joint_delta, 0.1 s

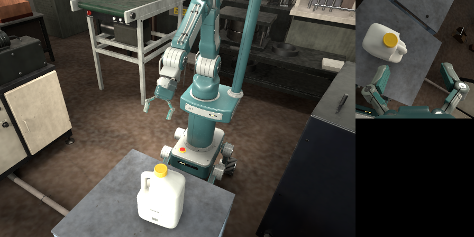R joints -1 11 109 0 18 145, 590 12 441, 67 1 -74, 45 -80 39, 70. Camera 1160 332 935, -73 -31 -61, -42 91 4

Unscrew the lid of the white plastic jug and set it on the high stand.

R483582424498568453500
